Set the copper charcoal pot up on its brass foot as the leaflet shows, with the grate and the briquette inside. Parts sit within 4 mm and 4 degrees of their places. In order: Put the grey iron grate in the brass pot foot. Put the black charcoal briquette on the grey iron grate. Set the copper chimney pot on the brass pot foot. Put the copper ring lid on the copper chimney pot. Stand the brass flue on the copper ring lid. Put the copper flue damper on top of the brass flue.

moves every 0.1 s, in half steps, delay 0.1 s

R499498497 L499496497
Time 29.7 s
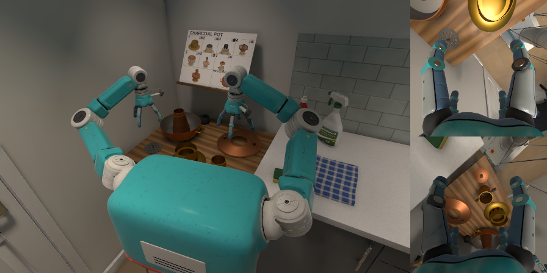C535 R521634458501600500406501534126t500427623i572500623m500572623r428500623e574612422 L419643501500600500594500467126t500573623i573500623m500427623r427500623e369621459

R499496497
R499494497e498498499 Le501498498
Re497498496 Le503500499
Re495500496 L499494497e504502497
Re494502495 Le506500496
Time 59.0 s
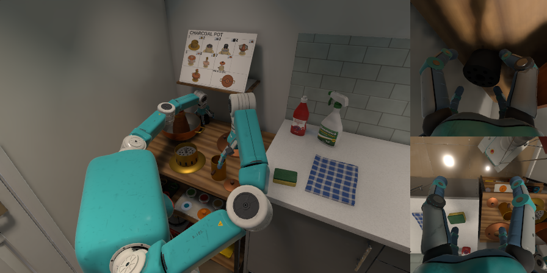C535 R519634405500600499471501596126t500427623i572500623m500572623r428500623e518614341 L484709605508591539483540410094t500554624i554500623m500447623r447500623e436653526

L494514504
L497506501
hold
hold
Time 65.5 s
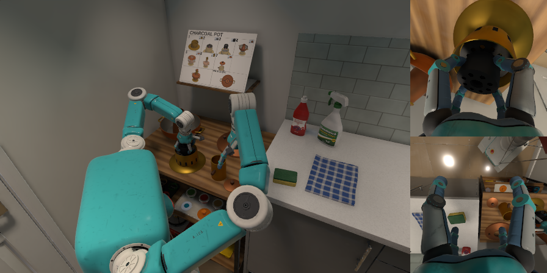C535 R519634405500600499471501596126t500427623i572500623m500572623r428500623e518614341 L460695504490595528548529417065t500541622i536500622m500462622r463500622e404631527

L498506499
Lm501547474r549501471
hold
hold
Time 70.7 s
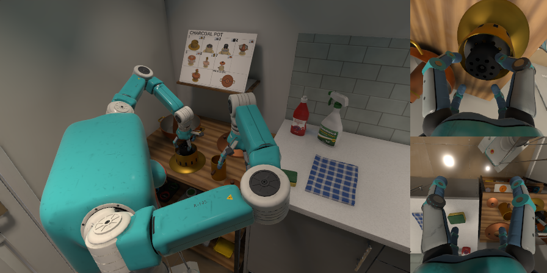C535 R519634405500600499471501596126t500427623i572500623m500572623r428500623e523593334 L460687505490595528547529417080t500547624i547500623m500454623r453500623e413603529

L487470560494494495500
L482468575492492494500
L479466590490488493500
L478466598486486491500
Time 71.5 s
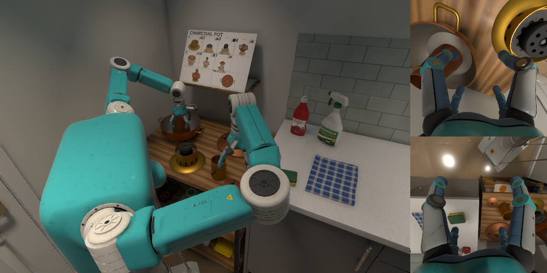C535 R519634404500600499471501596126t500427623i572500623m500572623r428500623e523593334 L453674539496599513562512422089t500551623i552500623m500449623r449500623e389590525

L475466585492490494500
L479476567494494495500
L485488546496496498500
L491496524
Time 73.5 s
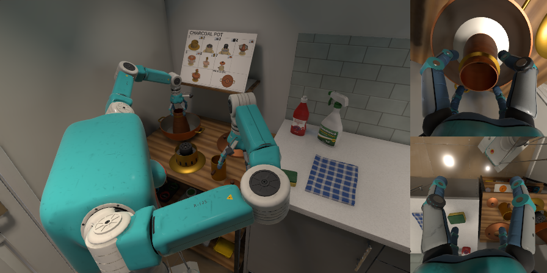C535 R519634405500600499471501596126t500427623i572500623m500572623r428500623e523593334 L446679575501600504568503427089t500551623i552500623m500449623r449500623e396597528

hold
Lt500495500i496500500m500504500r504500500
Lt500494500i495500500m500505500r505500500
Li495500500m500505500r505500500
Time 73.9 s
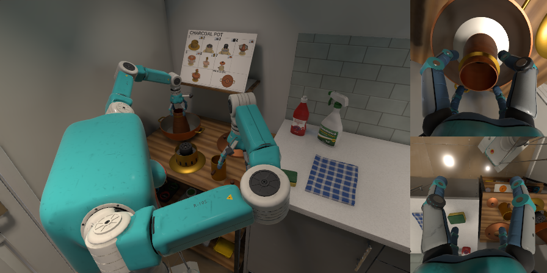C535 R519634405500600499471501596126t500427623i572500623m500572623r428500623e523593334 L446679575501600505568503427088t500550623i551500623m500449623r449500623e396597528

Lt500498500i495500500m500505500r505500500
Lt500499500i495500500m500505500r505500500
Lt500497500i495500500m500505500r505500500
Lt500496500i495500500m500505500r505500500
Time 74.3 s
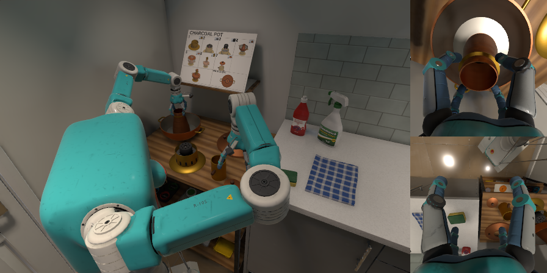C535 R519634405500600499471501596126t500427623i572500623m500572623r428500623e523593334 L446679575501600505568503427077t500546623i545500623m500455623r455500623e396597528

Lt500495500i495500500m500505500r505500500
Lt500495500i495500500m500505500r505500500
Lt500495500i495500500m500505500r505500500
Lt500495500i495500500m500501500r501500500
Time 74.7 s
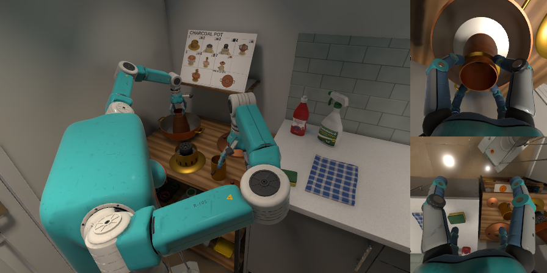C535 R519634405500600499471501596126t500427623i572500623m500572623r428500623e523593334 L446679575501600505568503427066t500540624i540500623m500461623r460500623e396597528

Lt500494500i499500500
Lt500492498i489500498m500512498r512500498
Lt500478492i468500488m500534487r534500487
Lt500466483i453500473m500548472r548500472
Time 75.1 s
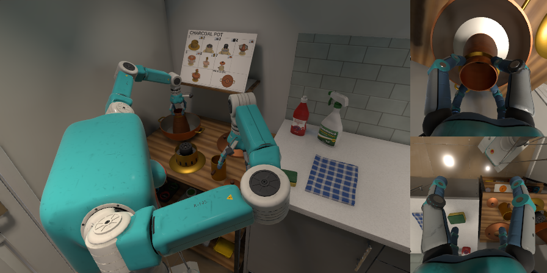C535 R519634404500600499471501596126t500427623i572500623m500572623r428500623e523593334 L446679575501600505568503427062t500537624i537500623m500461623r461500623e396597528

Lt500463480i451500468m500550467r550500467
Lm500550468
Lr549500469
hold
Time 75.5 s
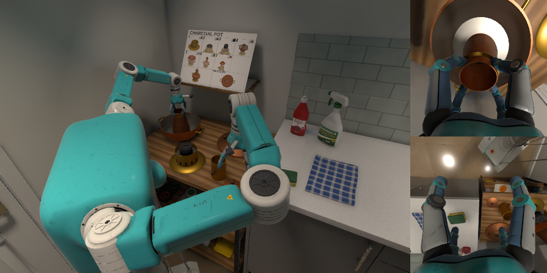C535 R519634405500600499471501596126t500427623i572500623m500572623r428500623e523593334 L446679575501600504568503427059t500535623i535500623m500463623r463500622e396597528

hold
L499476497
L501458489
L508436473
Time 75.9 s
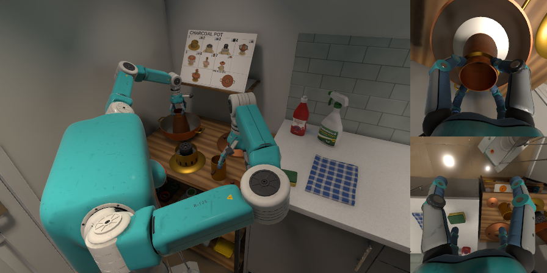C535 R519634405500600499471501596126t500427623i572500623m500572623r428500623e523593334 L446678575500600504568503427058t500535623i535500623m500463623r463500623e396597528

L514418451
L521414433
L524420421
L528426414500498500500
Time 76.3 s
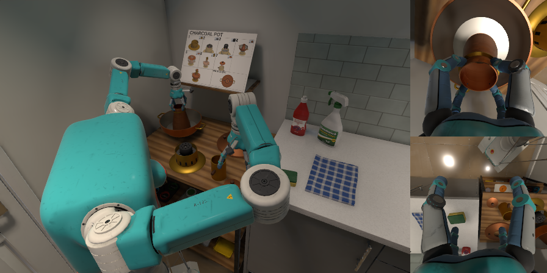C535 R519634405500600499471501596126t500427623i572500623m500572623r428500623e523593334 L449665566501600505568503427058t500535623i535500623m500463623r463500623e390591525

L526428413
L523430409
L521434406
L519442400
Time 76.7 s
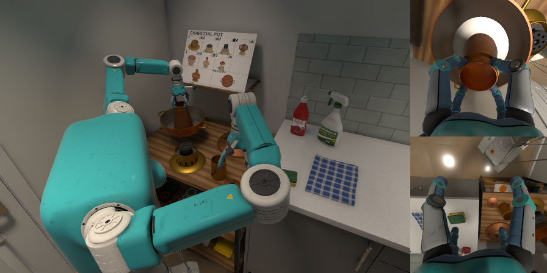C535 R519634405500600499471501596126t500427623i572500623m500572623r428500623e523593334 L455652548500600505569503428058t500535623i535500623m500463623r463500623e386587523

L517450395
L516464392i452499469r549499469
L512478391i452499469r549499469
L506488399i452499469r549499469
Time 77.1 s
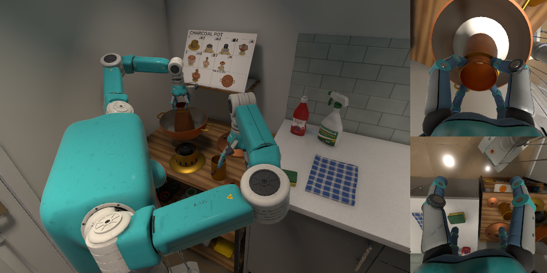C535 R519634405500600499471501596126t500427623i572500623m500572623r428500623e523593334 L459644526500600505569503428058t500535623i536500623m500463623r463500623e386585522

L504492409i452499469r549499469
L501502432498498499500i452498468r549498469
L500510453i452498469r549498469
L500506478i452498468r549498469
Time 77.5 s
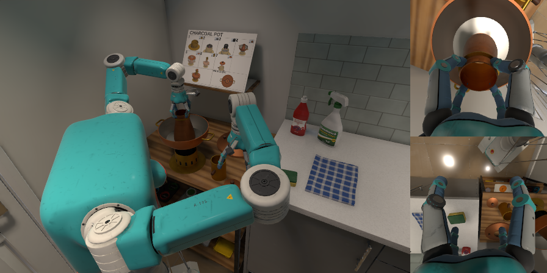C535 R519634405500600499471501596126t500427623i572500623m500572623r428500623e523593334 L460645507501600505569503428058t500535623i536500623m500463623r463500623e390586523

Li452498469r549498469
Li452498468r549498469
Li452498469r549498469
Li452498468r549498469
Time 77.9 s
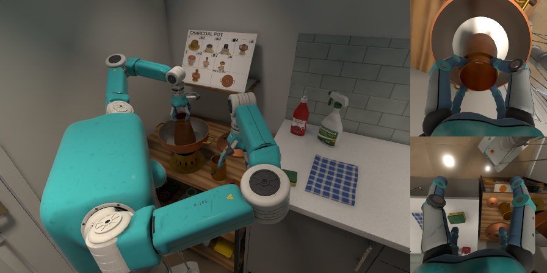C535 R519634405500600499471501596126t500427623i572500623m500572623r428500623e523593334 L461647504501600504570503428058t500535623i536500623m500463623r464500623e391587524

Li452498468r549498469
L497496496500502500500i452498468r549498469
L495510496i452498468r549498469
L495520496500504500500i452498468r549498469
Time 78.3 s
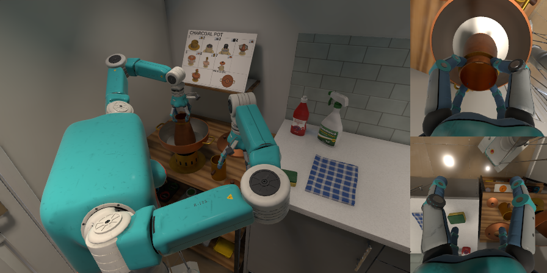C535 R519634405500600499471501596126t500427623i572500623m500572623r428500623e523593334 L460648504501600504569503428058t500535623i536500623m500463623r464500623e391587524

L495522497i452498468r549498469
L496522498t500465481i452498468m499549468r549498469
L496520498i452498468m499549468r549498469
L496514498i452498468m499549468r549498469
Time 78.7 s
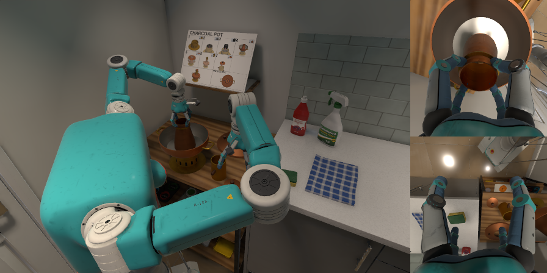C535 R519634405500600499471501596126t500427623i572500623m500572623r428500623e523593334 L460656504501600504568503427058t500535623i536500623m500463623r464500623e391588524

L499508497i452498469m499549468r549498469
L499500497i452498469m499549468r549498469
L499494497i452498469m499549468r549497469
Li452497468m499549468r549497469
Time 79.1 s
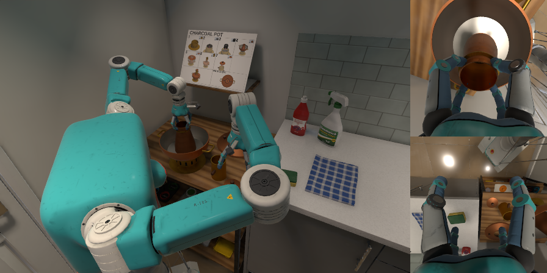C535 R519634405500600499471501596126t500427623i572500623m500572623r428500623e523593334 L460659504501600504568503427058t500535622i536500623m500463623r464500623e392589525

Li452497468m499549468r549497469
Li452497469m499549468r549497469
Li452497469m499549468r549497469
L497488496t500465482i452497469m499550468r549497469
Li452497468m499550468r549497469
L497488496i452497469m499550468r549497469
Li452497469m499550468r549497469
Li452497469m499550468r549497469
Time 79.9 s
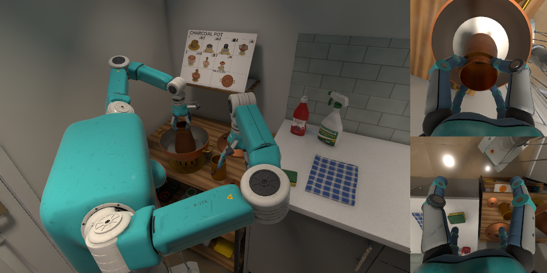C535 R519634405500600499471501596126t500427623i572500623m500572623r428500623e523593334 L460659504501600504568503427058t500535623i536500623m500463623r464500623e392589525

Li452497469m499550468r549497469
L496496498t500472488i460498479m499541479r540498480
L496494498t500490497i485499496m500516496r516499496
Lt500501500i501500500m500499500r499500500
L496492498t500502500i502500500m500498500r498500500
L496490498t500502500i502500500m500497500r497500500
